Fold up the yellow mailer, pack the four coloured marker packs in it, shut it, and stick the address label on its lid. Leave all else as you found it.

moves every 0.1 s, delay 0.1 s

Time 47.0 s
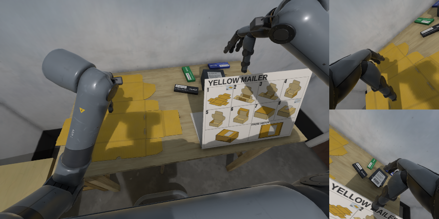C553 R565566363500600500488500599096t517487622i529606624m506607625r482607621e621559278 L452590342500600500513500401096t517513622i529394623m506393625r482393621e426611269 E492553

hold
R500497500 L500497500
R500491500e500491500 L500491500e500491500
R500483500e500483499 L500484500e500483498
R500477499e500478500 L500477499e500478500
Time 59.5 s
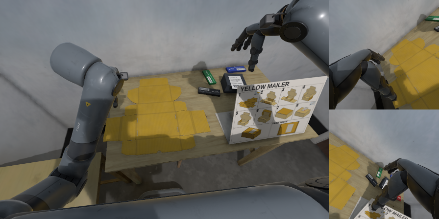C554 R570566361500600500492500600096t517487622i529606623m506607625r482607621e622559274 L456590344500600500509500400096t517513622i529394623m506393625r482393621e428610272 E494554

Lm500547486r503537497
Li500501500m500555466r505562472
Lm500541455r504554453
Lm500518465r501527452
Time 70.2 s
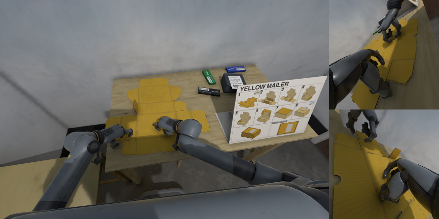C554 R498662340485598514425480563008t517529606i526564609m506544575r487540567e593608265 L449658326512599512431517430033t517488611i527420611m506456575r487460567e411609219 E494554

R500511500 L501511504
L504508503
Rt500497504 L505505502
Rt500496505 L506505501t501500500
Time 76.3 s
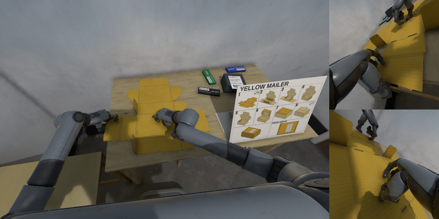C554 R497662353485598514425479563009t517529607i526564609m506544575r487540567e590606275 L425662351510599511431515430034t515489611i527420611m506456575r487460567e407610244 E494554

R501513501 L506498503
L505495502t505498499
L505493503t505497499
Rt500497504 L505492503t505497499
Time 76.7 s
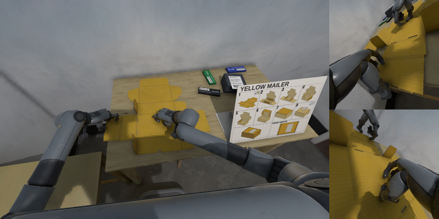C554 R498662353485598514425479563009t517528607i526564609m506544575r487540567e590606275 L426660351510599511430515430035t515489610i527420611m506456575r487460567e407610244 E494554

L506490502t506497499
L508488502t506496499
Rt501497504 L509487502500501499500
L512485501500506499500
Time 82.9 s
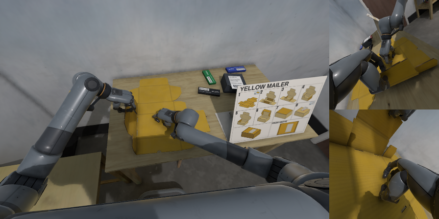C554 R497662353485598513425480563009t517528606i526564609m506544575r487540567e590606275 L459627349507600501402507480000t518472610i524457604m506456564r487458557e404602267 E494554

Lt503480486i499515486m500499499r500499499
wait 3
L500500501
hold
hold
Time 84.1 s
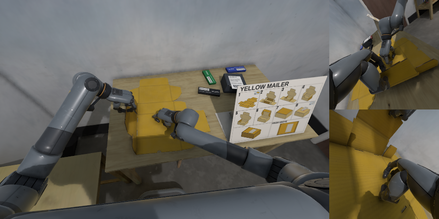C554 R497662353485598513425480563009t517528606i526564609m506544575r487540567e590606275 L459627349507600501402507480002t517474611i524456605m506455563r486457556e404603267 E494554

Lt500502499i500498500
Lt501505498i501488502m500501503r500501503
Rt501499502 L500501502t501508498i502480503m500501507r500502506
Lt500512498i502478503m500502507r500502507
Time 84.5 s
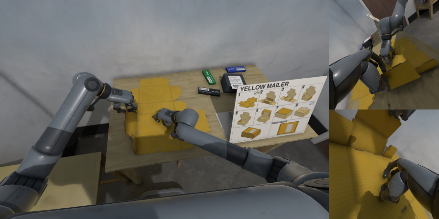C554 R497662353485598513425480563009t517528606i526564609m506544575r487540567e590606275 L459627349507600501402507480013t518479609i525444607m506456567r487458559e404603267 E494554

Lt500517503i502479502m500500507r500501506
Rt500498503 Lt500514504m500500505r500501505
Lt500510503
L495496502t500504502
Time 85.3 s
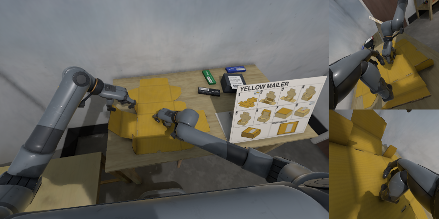C554 R497662353485598514425480563009t517529606i526564609m506544575r487540567e590606275 L453620349507600501402507480038t518494614i527423609m506456574r487460566e401600267 E494554

Lt500494496
L500501503t500494495
Lt500496496
Rt500497504
L498501502
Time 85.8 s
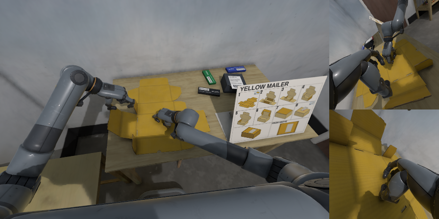C554 R497662353485598514425480563009t518529606i526564609m506544575r487540567e590606275 L453620349507600501402507480030t518486609i527423609m506456574r487460566e401600267 E494554

hold
Rt500496504
hold
hold
R506499504500501500500t500491504i501505500 L510516509501493499500t500496499i500505500
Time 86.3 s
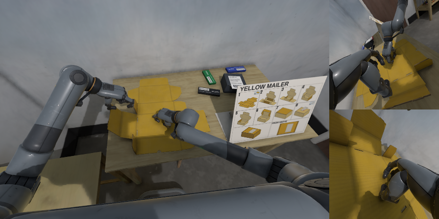C554 R497662353485598514425479563009t518529606i526564609m506544575r487540567e590606275 L453620349507600501402507480029t518485608i527423609m506456574r487460566e401600267 E494554

R512488510t500484505i501511501 L521530516502486498500t500491499i499510500
R520486519500502501500t500478505i502515503 L526535517502483497500t500488500i499512500e522519491
R525490524500502501500t500489501 L527534516502482497500t500495500i500502499
R529493526500502500500t500498499 L528534516503482497500t500493498i499507497m500500498r500499498
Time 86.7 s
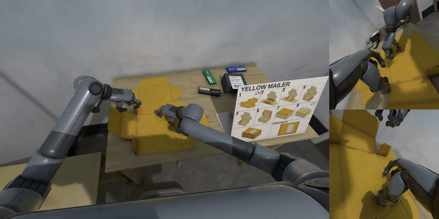C554 R505658359485598513426480565035t518509612i527579611m506544575r487540567e595601277 L462633355510599505410511458014t518475608i526433609m506456574r487460566e409607263 E494554

R530494528500502499500 L528535517503482497500t500502500i500502500m500500501r500500501
R529495529499502499500 L527535518503482497500t499500500m500500501r500500501
R528496529499502499500t499501499 L527535518503482497500t500499501
R529496529500502500500e509479517 L528535518503483497500t500498499i500503499
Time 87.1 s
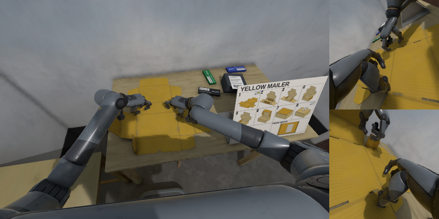C554 R517655370486598513428481567034t518512611i527580612m506544575r487540567e599595282 L473646362512599510422516439013t517475608i526435609m506456575r487460567e417611262 E494554

R529496528500502500500e508479516 L527534516503484497500t501490496i499510495m500500497r500500497
R529495527499502499500 L519530510503488498500t500499500i500499500m500499500r500499500e522506497
R526498526499502499500 L509525504502494500500m500500501r500500501e506501499
R517508518 L501520501501497500500e499499500
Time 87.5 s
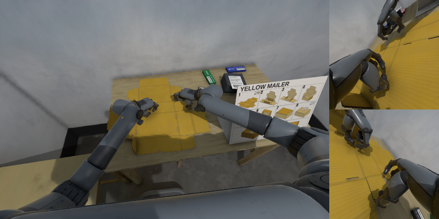C554 R530654383487598512430482569033t517512610i527580612m506544575r487540567e602585291 L482661368513598515437520425007t518470607i525437608m506456574r487459566e429615261 E494554

R509516510500501499500 L499516500i500498501
R504513504 L498515499
R501506503 Lt499502502
Lt499503503
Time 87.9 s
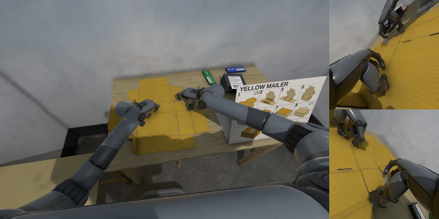C554 R533658386488598513430483570033t517512610i527580612m506544575r487540567e600586293 L482662369512598516438520425008t518470606i526435609m506456575r487460567e429615263 E494554

hold
Lt499504504
hold
R500503503 Lt499505504
R499503504
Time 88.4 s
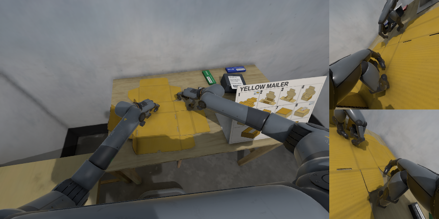C554 R533658386488598513430483570033t517512610i527580612m506544575r487540567e600586293 L482662369512598516438520425008t518470606i526435609m506456575r487460567e429615263 E494554

R499503504 Lt499506504
Lt499506505
hold
R499501502 Lt498506505
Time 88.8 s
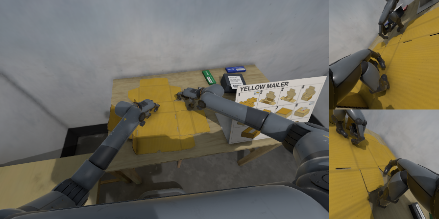C554 R533659387488598513430483570033t517512610i527580612m506544575r487540567e599586294 L482662369512598516438520425008t518470606i526435609m506456575r487460567e429615263 E494554

R499502502 Lt498507505
R500507502
R500510501499501501500 Lt498508505
R497510501 Lt498508505
R494508501
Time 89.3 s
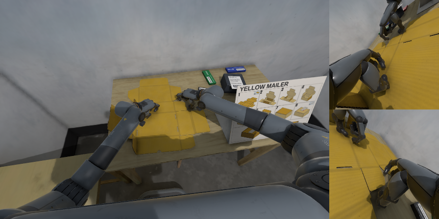C554 R532661386487598512431482570033t517512610i527580612m506544575r487540567e598587293 L482661369513598516438520425009t518471607i526435609m506456575r487460567e429615263 E494554

R493505501 Lt498508505
R494504501
R494503502t501500501 Lt498509505
R495502502
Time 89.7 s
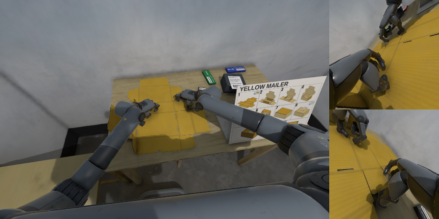C554 R530661386488599512431483570033t516512610i527580612m506544575r487540567e597588294 L482661369513598516438521425009t517471607i526435609m506456575r487460567e429615263 E494554

R495500501 L498516499
R496496501t502500501 Lt498509505
R496491501500500500500
R495486501t504501500
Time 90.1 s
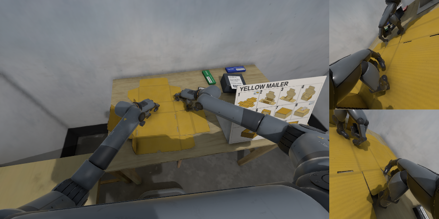C554 R529659386488598512431483570034t515511611i527580612m506544575r487540567e598588293 L482661369513598516438521425010t517472607i526435609m506456575r487460567e429615262 E494554

R492484501 Lt499508504
R488482501
R483480501t505502499 Lt499508503
R477481501
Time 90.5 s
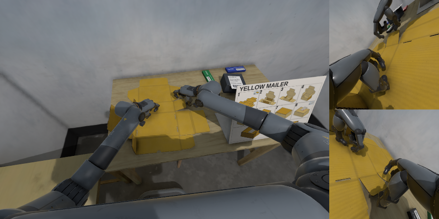C554 R526651386488599512431483570035t515511611i527580612m506544575r487540567e598586294 L482661369512598516438520425010t517472607i526435609m506456575r487460567e429615263 E494554

R471485500t505503499
R467491499t505503499 Lt500507503
R467499500 Lt501506502
R470506500 L496515499
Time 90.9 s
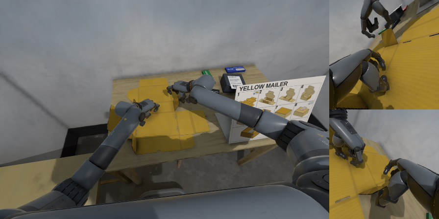C554 R515644386488599512431483570031t520514608i527580612m506544575r487540567e594588297 L482662370512598516437520425010t517472606i526435609m506456575r487460567e429615263 E494554

R477514500 Lt501506502
R483520500t498499502 L497515499t500506501
R485525500t496497503
R482521500t497498502 Lt500506500
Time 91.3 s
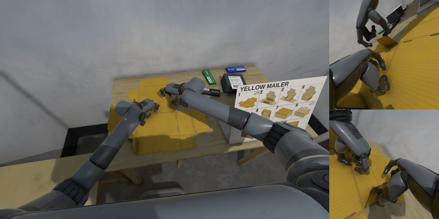C554 R506650384488599512431483570032t520514610i527580612m506544575r487540567e587593297 L482662369512598516437520424011t518473606i526435609m506456575r487460567e429615263 E494554

R482518500t498499501 Lt500505500
R484516500t498499500
R488514500 Lt500506501
R492512500
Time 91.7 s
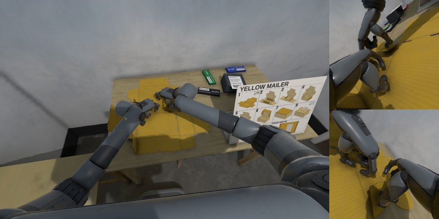C554 R500656384488599512431483570034t517512611i527580612m506544575r487540567e582597297 L482662369512598516438519424011t518473604i526435609m506456575r487460567e429615263 E494554

Lt499506502
Lt499506502
Rt501501500 Lt499506502
Lt499507501
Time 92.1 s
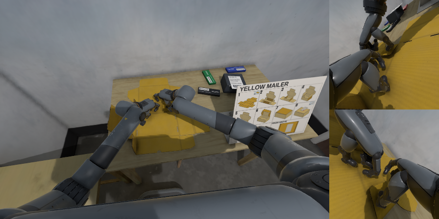C554 R499658383488598512431483570033t517512611i527580612m506544575r487540567e580598297 L482661369512598516437519424012t517474604i526435609m506456575r487460567e429615263 E494554

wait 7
Rt500500499
hold
Lt500506501
hold
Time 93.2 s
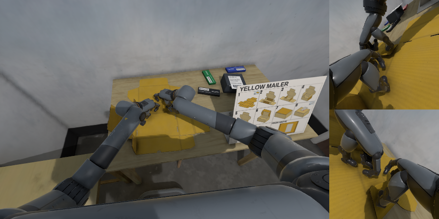C554 R499658383488598512431483570033t517513610i527580612m506544575r487540567e580598297 L483661369512598516438519424013t517475604i526435609m506456575r487460567e429615263 E494554

hold
Rt500500501
hold
hold
R499502502
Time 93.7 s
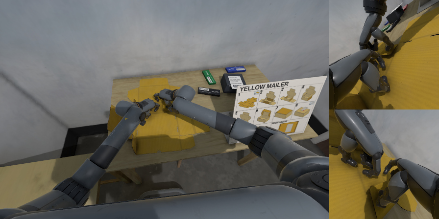C554 R499658383488598512431483570033t517513610i527580612m506544575r487540567e580598297 L483661370512598516437519424013t517475604i526435609m506456575r487460567e429615263 E494554

hold
hold
hold
Rt501500500
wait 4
Rt500499500
hold
hold
Rt499500500
hold
hold
hold
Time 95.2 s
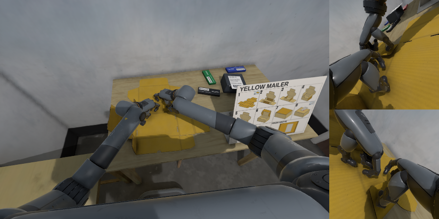C554 R499658384488598512431483570033t517512610i527580612m506544575r487540567e580598297 L483661370512598516437519424013t517475604i526435609m506456575r487460567e429615263 E494554

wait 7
R499498502 L496514496
R501479502 L496504493
R504461500t501500500 L496493487
R512463488500498500500 L500490477
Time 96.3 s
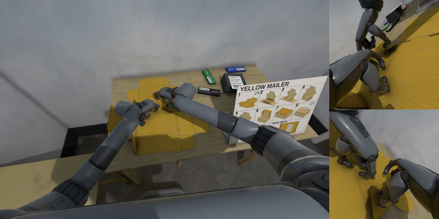C554 R500649383488599512431483570033t517512610i527580612m506544575r487540567e584595296 L482660366512598515437519424017t517479605i526435609m506456575r487460567e429616259 E494554

R523476474500497500500 L503491468t500498501
R531494463500496500500 L505496463t500493501
R533505458500496500500 L505498464t500493501
R533512456499495500500 L504500466
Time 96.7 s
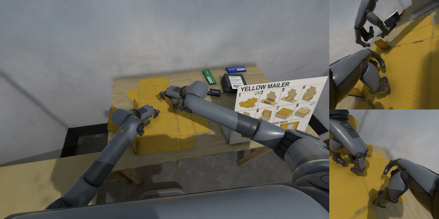C554 R511644369487598512428482567033t518512610i527580612m506544575r487540567e599592287 L483658352513598516438521425012t517474607i526435609m506456575r487460567e427618246 E494554

R533512457499495500500t499500500 L503501466
R532512457499495500500 L502506472
R533512455499495500500 L501510481t500499501
R533513456499495500500 L501512491
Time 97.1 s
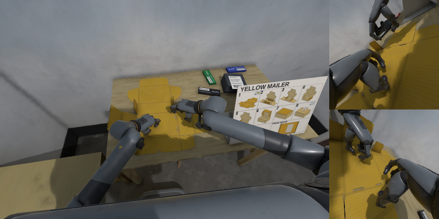C554 R526649350487598511423483561033t517512610i527580612m506544575r487540567e614584271 L484660340513598516438521425010t517472607i526435609m506456575r487460567e426618235 E494554

R530514458500495500500 L501512498
R522520468 L500512500
R514525479499498500500 L500515499
R507518491 L500515500
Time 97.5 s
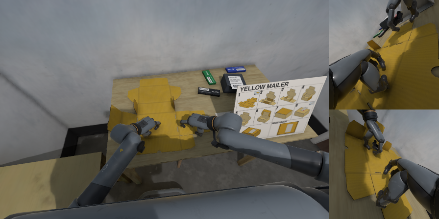C554 R535655337486598511420482558033t517512610i527580612m506544575r487540567e620578263 L484662340513598517438521425009t517471606i526435609m506456575r487460567e426618235 E494554

Lt501502502
Lt501502503
Lt501503503
Lt501503504
hold
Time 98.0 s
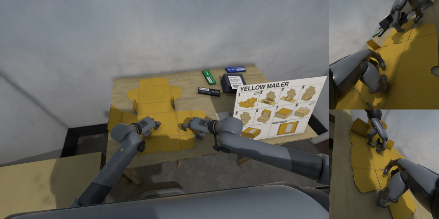C554 R536658335486599510420483557033t517512610i527580612m506544575r487540567e620578261 L484662340512598516437520425009t517471606i526435609m506456575r487460567e427618235 E494554

Lt502504505
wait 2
R501506502 Lt501505505
R501511503 Lt501505506
R499511502 L500515500
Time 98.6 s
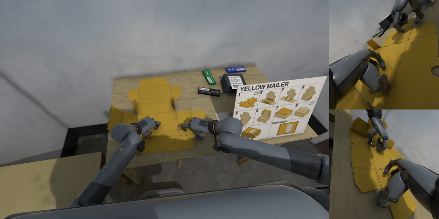C554 R536660336486598510420483557033t517512610i527580612m506544575r487540567e619579262 L484662340512598516437520425009t517471606i526435609m506456575r487460567e427618235 E494554

R496508502 Lt501506506
R494505501
R494504501
R494503501t501500501 Lt501507506
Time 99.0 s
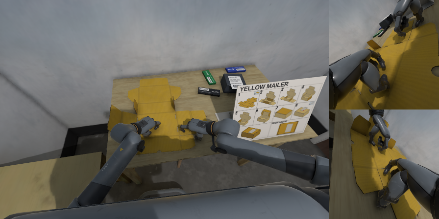C554 R534662336486599510420483557033t516513610i527580612m506544575r487540567e618581262 L484662340513598516437520425008t518470607i526435609m506456575r487460567e426618236 E494554

R495503501 Lt500507506
R496501501t502500501 Lt500508506
R497498502
R497492502500500501500t503500501
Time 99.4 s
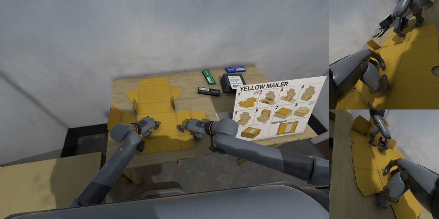C554 R533661335487599510420483557034t515512611i527580612m506544575r487540567e617582262 L484661340513598516437520425009t518471607i526435609m506456575r487460567e426618236 E494554

R497487502t504501500
R494484501
R491482500
R485480500
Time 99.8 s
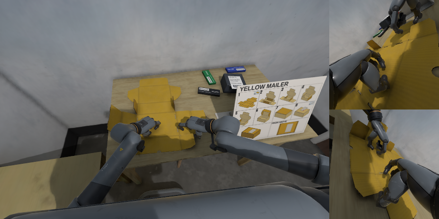C554 R532654335486599510419483557035t516511611i527580612m506544575r487540567e619579262 L484661340512598516437520425009t518471607i526435609m506456575r487460567e426618236 E494554

R479479499t504503499
R472482498 Lt500508505
R467487497t505504498e490518505
R469494498t504503499e487521505
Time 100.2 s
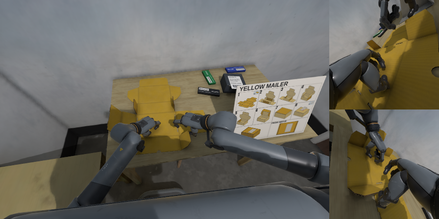C554 R524646335487599510419483556033t517512610i527580612m506544575r487540567e618581263 L484661341512598516437520425009t517471607i526435609m506456575r487460567e426618236 E494554

R474501499
R478505500t501500501
R480511501
R481517501t499500501 Lt500507505
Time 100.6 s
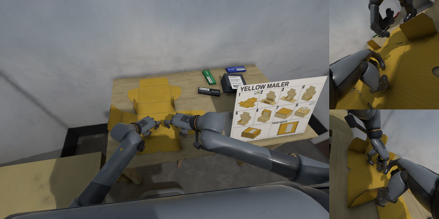C554 R512647333486599510420483557032t520514610i527580612m506544575r487540567e610592265 L484661340513598516437520425010t517471607i526435609m506456575r487460567e426618236 E494554

R483520501t499500500 Lt500507504
R484519500t499499500
R485517500t499499500
R488515500t499499501 Lt500507504
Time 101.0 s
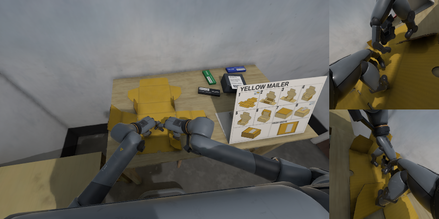C554 R505655333486599510420483557033t518513610i527580612m506544575r487540567e604599265 L484661340512598516437520425010t517472606i526435609m506456575r487460567e426618236 E494554

R492512500t499500501 Lt501507503
R497508501
R499503501
Lt501506503
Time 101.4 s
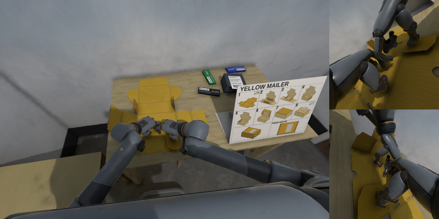C554 R503658332486598510420483557033t517513611i527580612m506544575r487540567e601601264 L484661340512598516437520425011t517473606i526435609m506456575r487460567e426618236 E494554

Lt501505502
R501500502500499500500t500502497i500497497 L499513499500501499500t501511503i501495500
R505494499500493500500t500504497i500495498 L500502499499502500500t501517504i501490500e499500500
R508487496500486500500t500504497i500495498 L501491500499504501500t501525506i501485503e497499504
R510485494499484499500t500504499i500496499 L503488502499508502500t501532510i501483511
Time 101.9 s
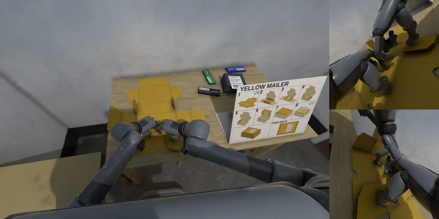C554 R504656331485598509416483551028t517516608i527577609m506544575r487540567e606595268 L485660339511598513436517426024t518482608i526428609m506456575r487460567e426618236 E494554

R511488492499484498500t500505500i500495500 L504490504497511504500t500521512i501487515
R512493492498484497500 L504493505496511505500t499511510i501485511
R512496493498484496500t500501500i500498500 L504496505496511506500t499507505i501486505
R513497492499484495500t501506499i500494498m500500497r500500498 L505495505496511505500t499501502
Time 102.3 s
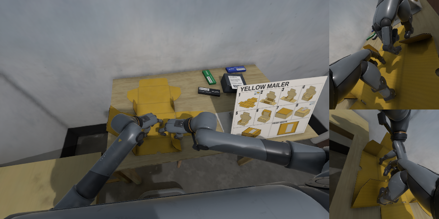C554 R509651328487599505405486530021t517521608i526571609m506544575r487540567e613580279 L486657341506600508424510436061t518509622i528407625m506456575r487460567e422616247 E494554

R515498490501484495500t501511497i499489495r500500497 L505495505495512505500
R516498489503485495500t501511497i499490496m500500497r500500497 L505495504495512506500
R518499490505486494500t499496501i500505502m500500502r500500502 L505494504496511506500
R520500490507486494500 L504494504496511505500
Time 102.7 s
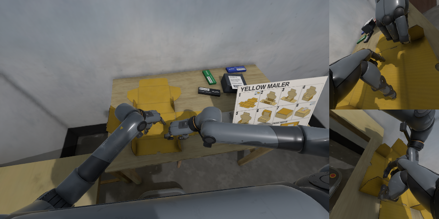C554 R516650324494600506400493507006t518530605i525561605m506544572r487541564e616569282 L488655343498600501414498450065t517509623i528399625m506456575r487460567e420613259 E494554

R521501490507487495500 L504494504496511505500
R514502493504492496500m500500503 L502497503497507503500
Rm500500503 L501499501
R500502499500500500500m500500504 L500500500
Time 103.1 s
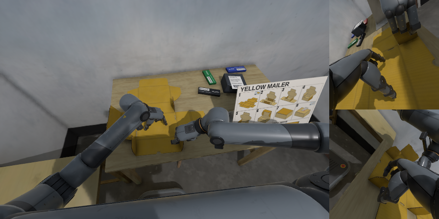C554 R522650321499599514400500492019t517522608i526570609m506544573r487541567e618564281 L489653344492600497408491461065t517509623i528399625m506456575r487460567e420611266 E494554

hold
hold
hold
Rm500501503
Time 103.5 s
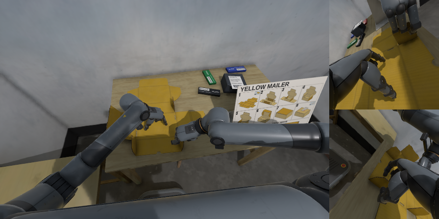C554 R522650321498599514400499492019t517522608i526571609m506543575r487541567e618564281 L489653344492600497408492461065t517509623i528399625m506456575r487460567e421611266 E494554

L501500499
L501500498
hold
L500500500
hold
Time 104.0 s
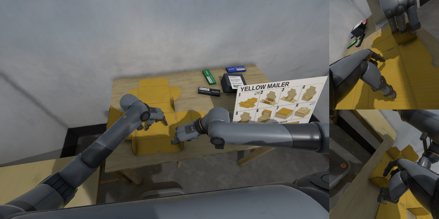C554 R522650321498599514400499492019t517522608i526571609m506543575r487541567e618564281 L489653343492600497408492461065t517509623i528399625m506456575r487460567e421611265 E494554

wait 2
Li500499500m500500508r500501502
Lt500502499i500497499m500491528r501502518
Lt500503499i501495498m500464544r499480545
Lt500504499m500440538r496447550
Lm500447519r495434532
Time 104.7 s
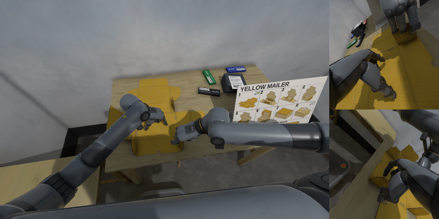C554 R522650321498599514400499492019t517522608i526571609m506543575r487541567e618564281 L489653343492600497408492461077t517511622i529398625m506436615r487453602e421611265 E494554

Rm500501502 Lm500473503
Lm500490500r498482498
Lm500496500r499493498
L500504499t500496501i500500499m500503500r500502499
